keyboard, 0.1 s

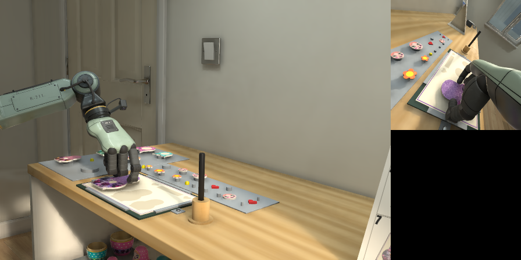R -175 325 1050, 7 100 4, 62 -1 -79, 31, tips 22 22 131, 22 90 132, 8 54 76, -14 51 67. Camera 1140, 0 18 98, 100 -3 0

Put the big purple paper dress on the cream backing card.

> f2 x15
